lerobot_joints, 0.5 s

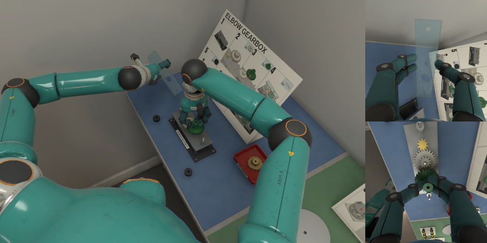R joints 97 28 -72 79 -95 91 -65, 497 13 115, 1 -3 -100, 71 -70 3, 8, tips 0 -12 145, 12 11 146, -12 15 147. L joints 72 59 -62 102 -152 58 33, 662 205 141, 82 -5 -58, 42 -63 65, 34, tips 0 26 145, 12 -26 146, -12 -25 146. Torso joints 464. Base. Camera -32 -160 895, 54 22 -81, 37 -93 -1
{"right_j1.pos": 96.6, "right_j2.pos": 27.7, "right_j3.pos": -71.8, "right_j4.pos": 79.0, "right_j5.pos": -94.8, "right_j6.pos": 90.8, "right_j7.pos": -64.6, "right_grip.pos": 6, "right_thumb_x.pos": 0.0, "right_thumb_y.pos": -12.1, "right_thumb_z.pos": 145.5, "right_index_x.pos": 11.5, "right_index_y.pos": 11.0, "right_index_z.pos": 146.4, "right_middle_x.pos": -11.5, "right_middle_y.pos": 14.7, "right_middle_z.pos": 146.6, "left_j1.pos": 71.8, "left_j2.pos": 59.4, "left_j3.pos": -62.4, "left_j4.pos": 101.8, "left_j5.pos": -152.3, "left_j6.pos": 58.1, "left_j7.pos": 33.1, "left_grip.pos": 27, "left_thumb_x.pos": 0.0, "left_thumb_y.pos": 25.7, "left_thumb_z.pos": 145.3, "left_index_x.pos": 11.5, "left_index_y.pos": -25.5, "left_index_z.pos": 146.1, "left_middle_x.pos": -11.5, "left_middle_y.pos": -25.5, "left_middle_z.pos": 146.0, "t1.pos": 463.6, "forward.pos": 0.0, "left.pos": 0.0, "turn_left.pos": 0.0}

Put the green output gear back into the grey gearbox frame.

{"right_j1.pos": 95.8, "right_j2.pos": 27.4, "right_j3.pos": -72.4, "right_j4.pos": 78.9, "right_j5.pos": -95.5, "right_j6.pos": 89.9, "right_j7.pos": -64.6, "right_grip.pos": 0, "right_thumb_x.pos": 0.0, "right_thumb_y.pos": 3.8, "right_thumb_z.pos": 138.5, "right_index_x.pos": 11.5, "right_index_y.pos": -0.5, "right_index_z.pos": 141.6, "right_middle_x.pos": -11.5, "right_middle_y.pos": -0.1, "right_middle_z.pos": 140.8, "left_j1.pos": 71.8, "left_j2.pos": 59.4, "left_j3.pos": -62.4, "left_j4.pos": 101.8, "left_j5.pos": -152.3, "left_j6.pos": 58.1, "left_j7.pos": 33.1, "left_grip.pos": 15, "left_thumb_x.pos": 0.0, "left_thumb_y.pos": 4.9, "left_thumb_z.pos": 137.5, "left_index_x.pos": 11.5, "left_index_y.pos": -9.4, "left_index_z.pos": 141.1, "left_middle_x.pos": -11.5, "left_middle_y.pos": -7.8, "left_middle_z.pos": 140.2, "t1.pos": 463.6, "forward.pos": 0.0, "left.pos": 0.0, "turn_left.pos": 0.0}
